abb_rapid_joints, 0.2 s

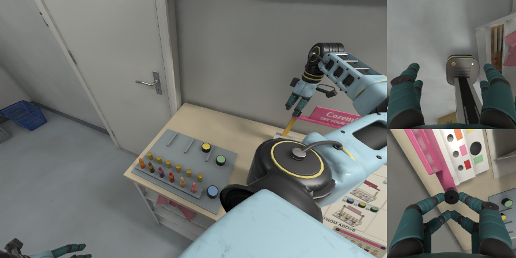R joints 86 125 -82 74 -89 95 47, 109 -729 218, 0 0 -100, 13 99 0, 20, tips 18 -18 130, 19 18 131, -19 4 126, -19 -6 127. L joints 49 47 -67 119 -118 95 -25, 382 149 62, 0 0 -100, 0 -100 0, 112, tips 19 66 131, 19 -66 131, -19 -66 131, -19 66 131. Torso joints 760. Base. Head -50 45. Camera 103 -65 613, 45 -55 -70, -77 -64 0
T_ROB_R: MoveAbsJ [85.5,125.0,-82.0,74.4,-88.6,94.8,47.5], vmax, fine, tool0;
T_ROB_R: g_MoveTo 19.9;
T_ROB_R: Set_thumb [18.2,-17.6,129.8];
T_ROB_R: Set_index [18.6,18.4,130.8];
T_ROB_R: Set_middle [-18.6,4.0,126.0];
T_ROB_R: Set_ring [-18.6,-6.1,126.7];
T_ROB_L: MoveAbsJ [48.7,46.5,-67.3,118.9,-118.2,94.9,-24.6], vmax, fine, tool0;
T_ROB_L: g_MoveTo 111.7;
T_ROB_L: Set_thumb [18.6,66.1,131.0];
T_ROB_L: Set_index [18.6,-66.1,131.0];
T_ROB_L: Set_middle [-18.6,-66.1,131.0];
T_ROB_L: Set_ring [-18.6,66.2,131.0];
Set_torso [760.1];
Set_base [0.0,0.0,0.0];
Set_head [-50.4,44.6];

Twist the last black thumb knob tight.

T_ROB_R: MoveAbsJ [84.2,123.5,-81.5,70.5,-88.1,94.4,81.0], vmax, fine, tool0;
T_ROB_R: g_MoveTo 4.9;
T_ROB_R: Set_thumb [18.2,2.4,121.8];
T_ROB_R: Set_index [18.6,-13.6,114.8];
T_ROB_R: Set_middle [-18.6,-13.0,116.0];
T_ROB_R: Set_ring [-18.6,11.9,116.7];
T_ROB_L: MoveAbsJ [48.7,46.6,-67.2,118.9,-118.1,95.0,-24.6], vmax, fine, tool0;
Set_torso [759.3];
Set_base [0.1,0.1,0.0];
